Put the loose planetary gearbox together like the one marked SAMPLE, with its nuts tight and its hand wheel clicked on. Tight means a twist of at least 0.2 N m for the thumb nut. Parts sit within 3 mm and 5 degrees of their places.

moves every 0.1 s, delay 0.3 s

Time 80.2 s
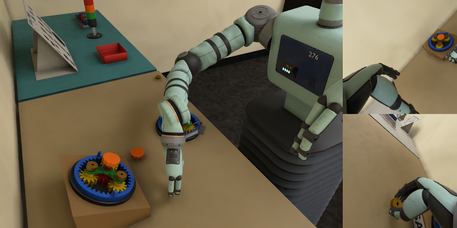C537 R503643367499600501492501400020t513523604i518555605m503556605e515602461 L554561320500600500590500544081t513510603i518411604m503410605e639552313

R513492559
R511497559
R510498560
R510500560
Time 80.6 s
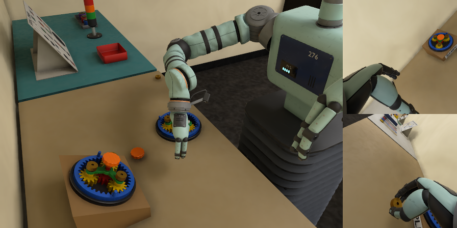C537 R509633394498600499493499400019t513523604i518555605m503556605e508600491 L554561320500600500590500544081t513510603i518411604m503410605e639552313

R511501559
R510500552
R508500543
R506500529
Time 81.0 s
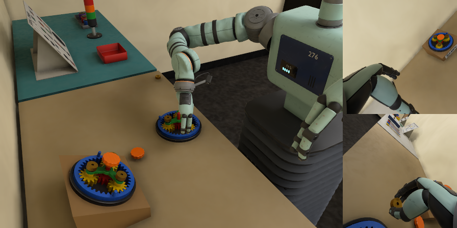C537 R513634420499600500493499400019t513523604i518555605m503556605e512597517 L554561320500600500590500544081t513510603i518411604m503410605e639552313

R503500515
R501503506
R500505502
R500503501500500499500
